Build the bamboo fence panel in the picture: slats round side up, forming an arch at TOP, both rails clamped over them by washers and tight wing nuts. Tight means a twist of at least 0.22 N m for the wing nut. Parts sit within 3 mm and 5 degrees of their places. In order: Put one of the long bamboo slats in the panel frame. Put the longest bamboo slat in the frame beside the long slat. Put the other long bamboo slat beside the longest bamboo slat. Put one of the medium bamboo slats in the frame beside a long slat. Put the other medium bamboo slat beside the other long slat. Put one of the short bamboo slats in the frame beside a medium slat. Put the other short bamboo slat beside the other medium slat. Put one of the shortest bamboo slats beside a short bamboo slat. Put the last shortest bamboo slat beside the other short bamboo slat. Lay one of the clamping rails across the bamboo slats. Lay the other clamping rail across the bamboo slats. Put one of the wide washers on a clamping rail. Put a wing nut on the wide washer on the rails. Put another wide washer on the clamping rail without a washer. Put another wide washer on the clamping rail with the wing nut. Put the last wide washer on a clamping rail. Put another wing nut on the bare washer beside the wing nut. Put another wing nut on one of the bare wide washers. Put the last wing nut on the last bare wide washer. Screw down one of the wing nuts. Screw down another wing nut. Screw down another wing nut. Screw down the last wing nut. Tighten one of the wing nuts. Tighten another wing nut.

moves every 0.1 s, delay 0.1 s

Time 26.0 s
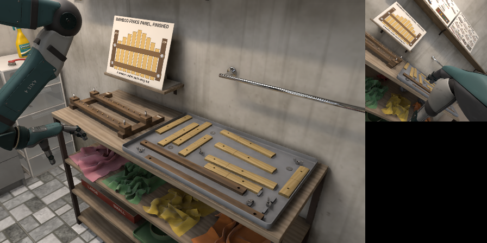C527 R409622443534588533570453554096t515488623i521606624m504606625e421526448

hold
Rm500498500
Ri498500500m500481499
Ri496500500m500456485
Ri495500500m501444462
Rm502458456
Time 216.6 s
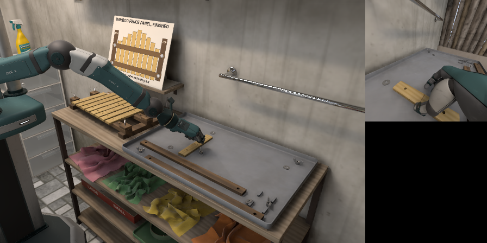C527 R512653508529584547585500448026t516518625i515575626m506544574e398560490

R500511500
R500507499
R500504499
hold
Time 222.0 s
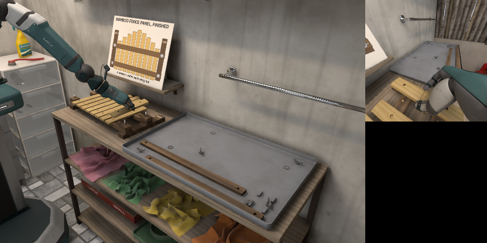C527 R438633545527579555579515440019t516523624i515569625m507545563e337526523

R499521506t500507499i501493499
R499515502
R499512501
R500508500500500500500i502492498
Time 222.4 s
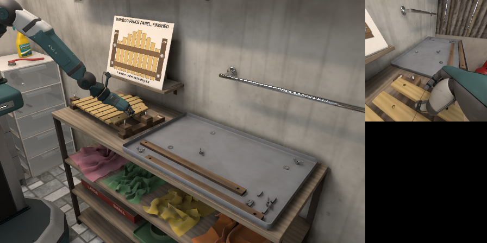C527 R438641548526578556579516441020t516523624i514569625m507545563e342531525

R500505500
hold
hold
hold
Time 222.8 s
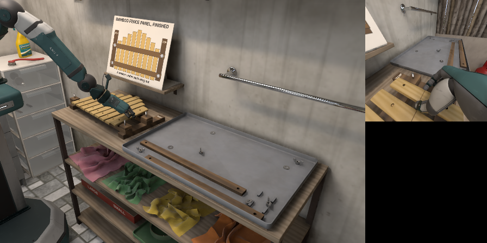C527 R438643548526578556579516441020t515522625i516569625m507545563e343532525

R500500499500501501500
R500500499501501502500
R500502500
R500504500
R499505500
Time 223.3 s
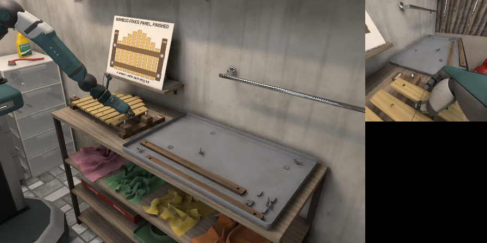C527 R438644548525579557578518440020t515522625i516569625m507545563e343532525

R500504500
R500503499t501509498
hold
R500501499
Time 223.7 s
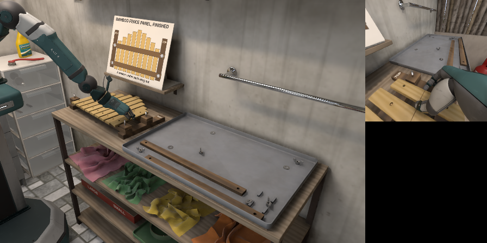C527 R438645548525579557578518440020t516522625i516569625m507545563e344533526

Rt501511498i501491498
R500502500t501510498i501492498
R499502501t501512498i501490498
R499502501t501514497i501489497
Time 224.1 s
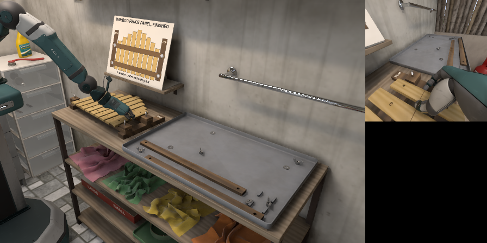C527 R438646548525579557578518440020t516522624i516569625m507545563e344534526

Rt500509499i500493499
R500502500
R501502499t500509498i501492498
Rt500511498i501489498
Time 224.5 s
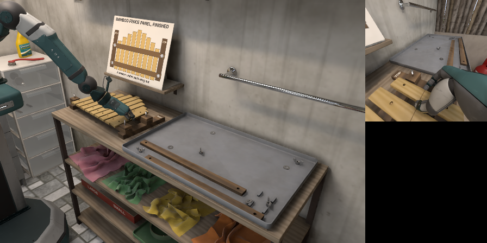C527 R437646548525578557578518440019t516523625i515569625m507545563e344534526

R500502500t501513497i502488497
Rt501516496i502487497
Rt501518496i502485496
Rt501519495i502483495
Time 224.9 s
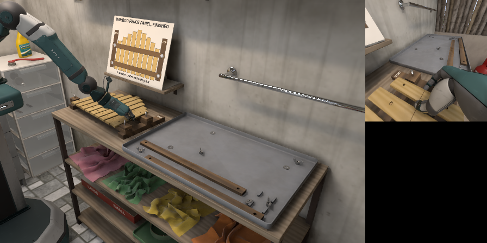C527 R437646548525578557578518440019t517523624i515568625m507545563e344534526

hold
hold
R500502501499499501500t500518495
R500501501498498502500
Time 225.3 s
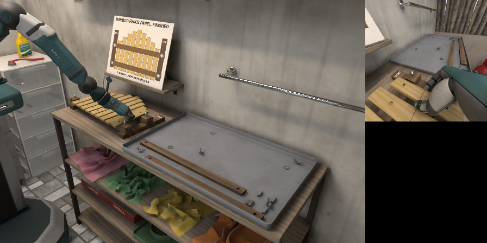C527 R437646548525578557578518440019t517523624i515568625m507545563e344534526

R500501501498497502500
R500501501498498502500
R500500501t500512497i502489497
Rt499507499i501493499
